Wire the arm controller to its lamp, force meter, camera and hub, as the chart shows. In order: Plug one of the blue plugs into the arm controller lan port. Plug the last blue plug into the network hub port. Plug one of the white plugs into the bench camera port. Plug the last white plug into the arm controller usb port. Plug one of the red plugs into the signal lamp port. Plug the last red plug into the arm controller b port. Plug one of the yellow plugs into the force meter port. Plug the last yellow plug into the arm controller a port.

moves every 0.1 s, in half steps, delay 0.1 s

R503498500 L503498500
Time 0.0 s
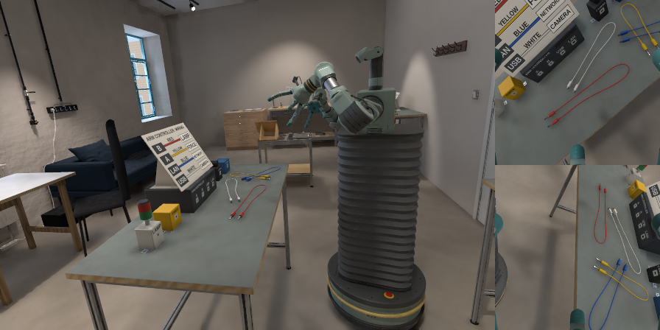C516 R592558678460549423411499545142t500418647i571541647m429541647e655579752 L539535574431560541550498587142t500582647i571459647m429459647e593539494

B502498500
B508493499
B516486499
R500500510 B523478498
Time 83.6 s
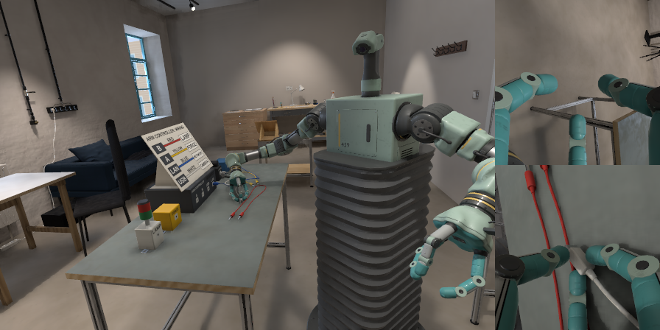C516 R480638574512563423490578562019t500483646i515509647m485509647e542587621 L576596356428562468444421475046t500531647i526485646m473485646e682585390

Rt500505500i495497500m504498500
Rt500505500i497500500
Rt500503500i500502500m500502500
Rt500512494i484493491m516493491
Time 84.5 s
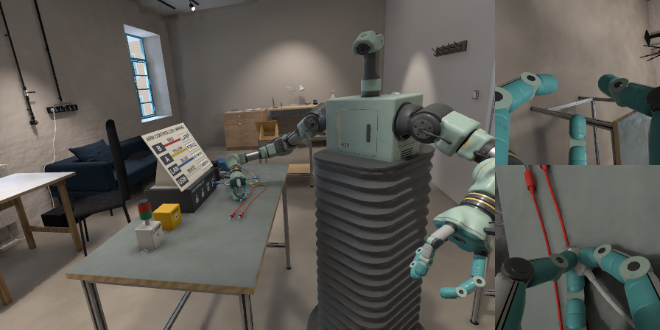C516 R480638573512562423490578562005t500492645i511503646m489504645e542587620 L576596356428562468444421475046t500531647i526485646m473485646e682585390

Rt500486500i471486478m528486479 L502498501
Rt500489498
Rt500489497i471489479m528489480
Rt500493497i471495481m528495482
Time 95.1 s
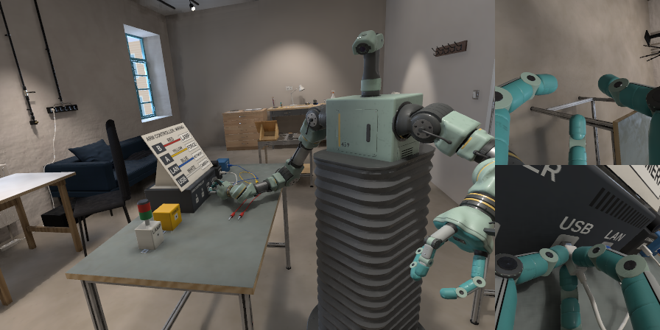C516 R444631596434512574574491567011t500482646i509498644m487497645e543619589 L576596356428562468444421475046t500531647i526485646m473485646e682585390

R496498502
R490498503
R488498503
R489500504
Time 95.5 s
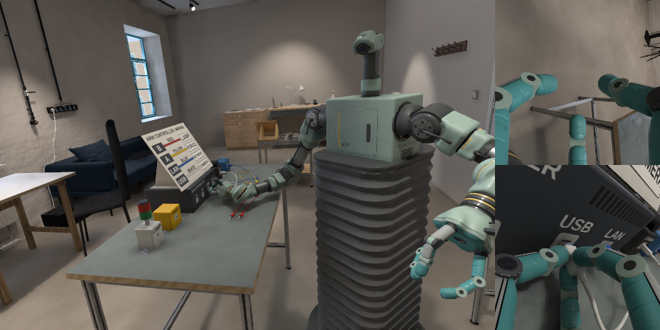C516 R444631596434512574574491567011t500482646i509498644m487496645e543619588 L576596356428562468444421475046t500531647i526485646m473485646e682585390

hold
R492498504
hold
hold
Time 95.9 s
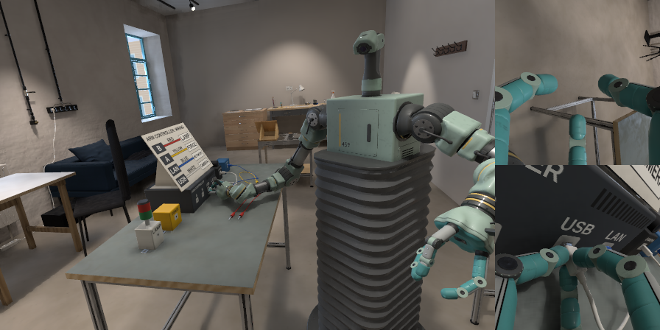C516 R444631596434511575574491567011t500482646i508499644m487497645e543619588 L577596356428562469444421475046t500531647i526485646m473485646e682585390

R499500504
R503500502
R509502502
R512502501
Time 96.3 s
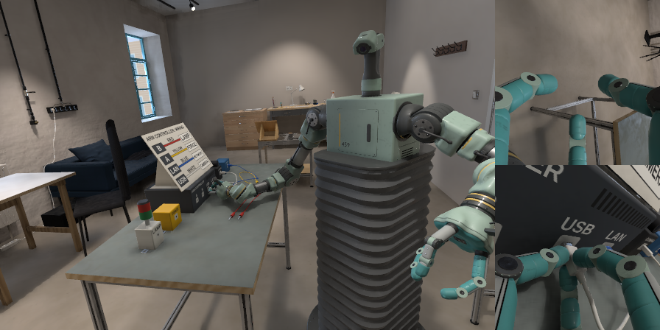C516 R444631596434512574574491567011t500482646i508499644m487497645e543619588 L576596356428562468444421475046t500531647i526485646m473485646e682585390

hold
R506500502
R498498503
R490498503
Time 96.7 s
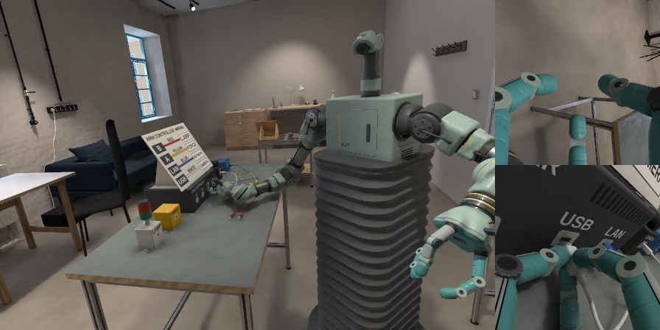C516 R445631596434512574574491567011t500482646i508499643m487496645e544619589 L576596356428562468444421475046t500531647i526485646m473485646e682585390

R488498503
R488498503
hold
hold
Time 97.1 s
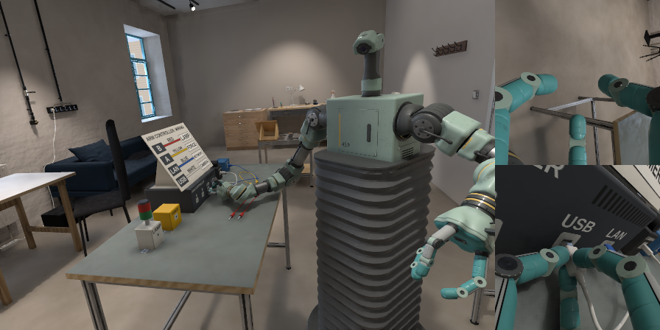C516 R444631596434511575574491567011t500482646i508499643m486496645e543619588 L577596356428562469444421475046t500531647i526485646m473485646e682585390

hold
R491500505
R487500507
R479500507
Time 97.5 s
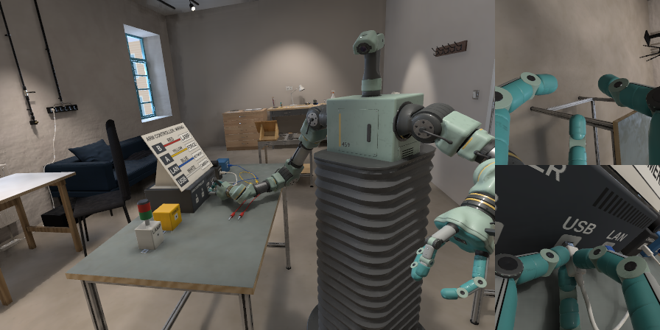C516 R444631596434511575574491567011t500483646i507500643m486496645e542619588 L577596356428562469444421475046t500531647i526485646m473485646e682585390

R474498510
R471500511
R471500511t500503498i483493488
R476500511t500504498
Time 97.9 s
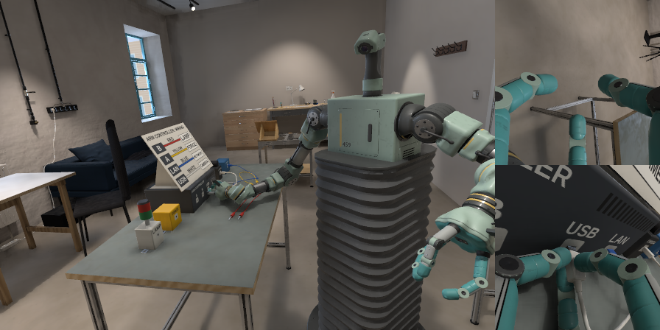C516 R442631596434511575574491566009t500485645i505503642m484494645e541618587 L577596356428562469444421475046t500531647i526485646m473485646e682585390

Rt500504498
hold
Rt500501500
hold
hold
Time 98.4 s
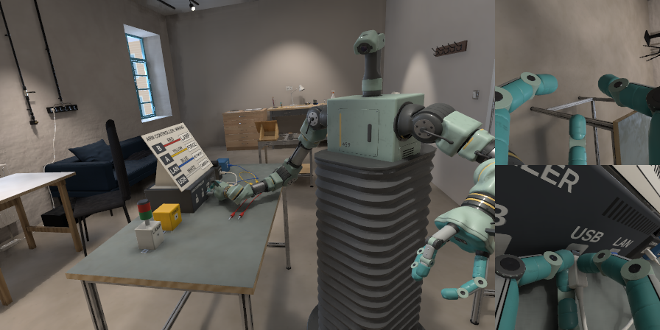C516 R441631596434511575574491566008t500487643i505505642m486494644e540618587 L577596356428562469444421475046t500531647i526485646m473485646e682585390

R487498507
R485496506
hold
hold
Rt500496502
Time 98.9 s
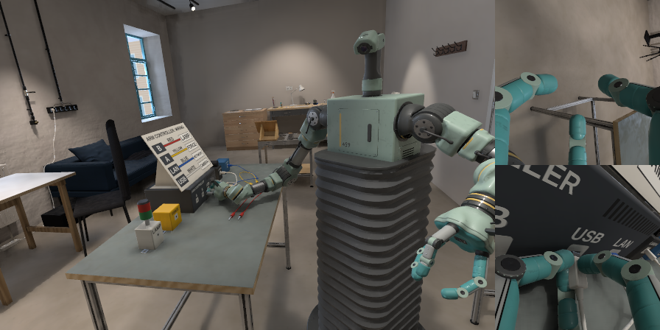C516 R440631596435511575574490566008t500488643i505506642m486494644e539618587 L577596356428562469444421475046t500531647i526485646m473485646e682585390

Rt500494503
Rt500493503
Rt500492503
Rt500491503
R484498508
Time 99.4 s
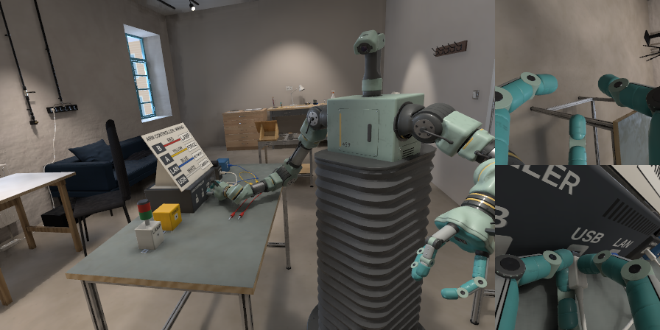C516 R441631596435511575574490566009t500486644i505506642m486493644e539618587 L577596356428562469444421475046t500531647i526485646m473485646e682585390

R482498506
hold
hold
R488498506497498500500
R493498505
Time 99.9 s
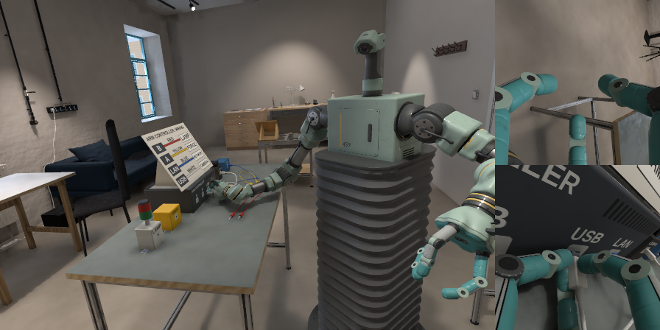C516 R440631596435511575574490566009t500486643i505506642m486493644e539618586 L577596356428562469444421475046t500531647i526485646m473485646e682585390

R503498502
R513498500
R522498497
R532498495
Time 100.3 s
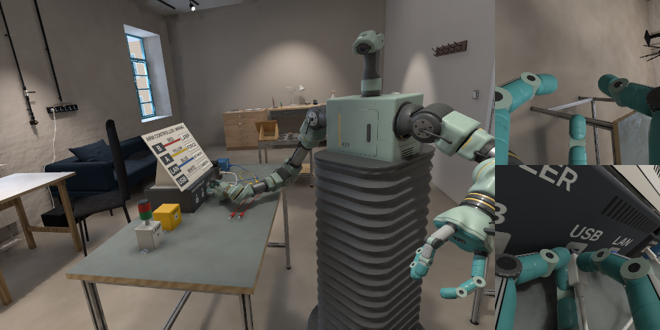C516 R441631596434512575574491567011t500482645i506504643m489491643e540618587 L576596356428562468444421475046t500531647i526485646m473485646e682585390

R535496494t500507498i483489487m522503488
R537496496t500508498i483487487m515507495
R531498496t500507498i484486487m514508496
R524500496m514509496
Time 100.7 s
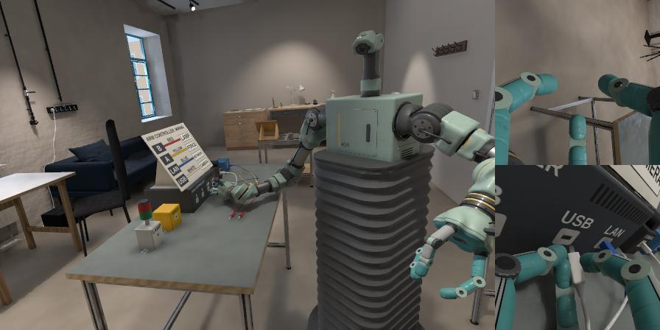C516 R447631595434512574574491567013t500480647i506507644m494488639e545619588 L576596356428562468444421475046t500531647i526485646m473485646e682585390

R514498498t500505498i485485487m513509497
Rm512510498
hold
hold
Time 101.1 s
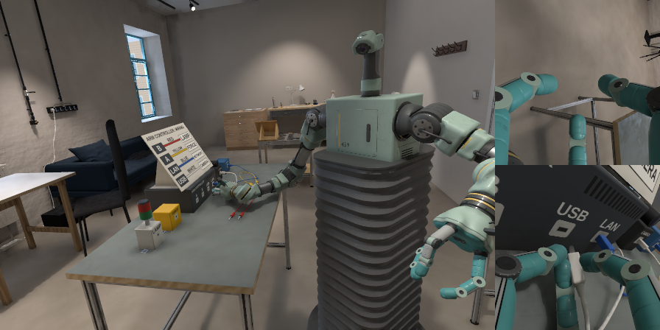C516 R449631594434512574574491567012t500480647i506506644m493489640e547620588 L576596356428562468444421475046t500531647i526485646m473485646e682585390

hold
hold
R500500503
hold
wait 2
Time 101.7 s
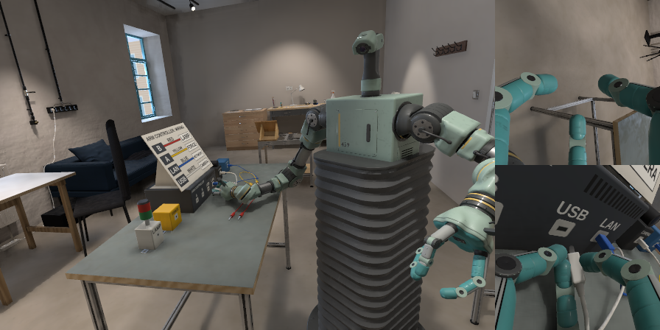C516 R449632594434512574574491567012t500480647i506506644m493489640e547620588 L576596356428562468444421475046t500531647i526485646m473485646e682585390

R504496501492500501500
R508492499483498502500
R517488498468496502500e514494521
R522484497453494501500e518490532
R527480495442494503500e518482545
